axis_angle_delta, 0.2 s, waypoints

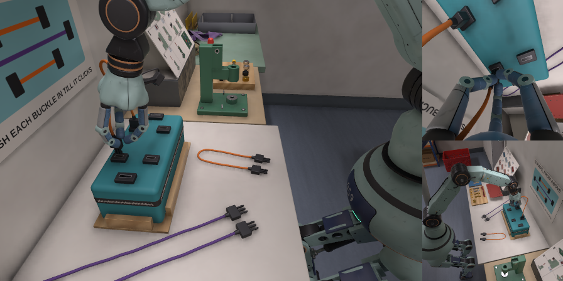R 601 38 177, 26 3 -96, -47 88 -10, 10, tips 0 1 141, 13 8 146, -11 20 144. Base. Camera 374 465 499, 6 -79 -61, -100 -7 0

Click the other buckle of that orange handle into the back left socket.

position: 0.1 -0.1 -0.5; rotation: 0.92 -0.17 0.36 1.3; gripper: 0.8; thumb: 0.0 1.6 -1.2; index: 0.1 0.0 0.0; middle: 1.2 -2.2 -1.1
base: 0.0 0.0 0.0
